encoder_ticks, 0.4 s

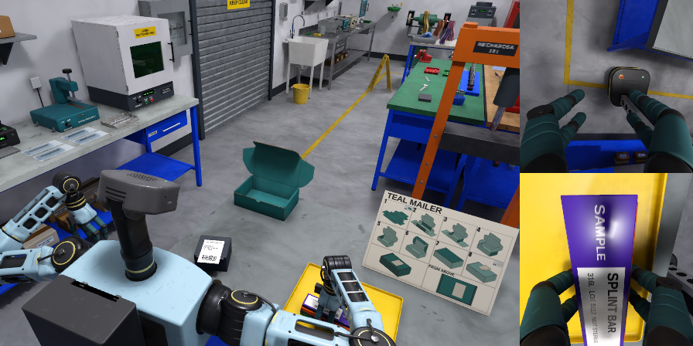R joints 64 94 -76 120 -94 79 35, 360 -404 18, 0 0 -100, -99 14 0, 44, tips 19 -31 130, 19 30 130, -19 30 130, -19 -31 131. L joints 123 119 -99 132 -78 112 -69, 258 410 150, 1 -17 -98, 4 -98 17, 59, tips 19 38 131, 19 -37 131, -19 -38 131, -19 38 131. Torso joints 628. Base. Camera -357 -436 950, 80 30 -51, 37 -93 2
2776,3121,1187,3414,976,2947,2441,44,19,-31,130,19,30,130,-19,30,130,-19,-31,131,3450,3398,924,3545,1166,3327,1267,59,19,38,131,19,-37,131,-19,-38,131,-19,38,131,628,0,0,2048

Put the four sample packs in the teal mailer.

2808,3136,1234,3426,1017,3014,2436,29,19,-20,128,19,11,125,-19,10,125,-19,-11,126,3450,3399,924,3545,1166,3327,1267,59,19,38,131,19,-38,131,-19,-38,131,-19,38,131,628,0,0,2048
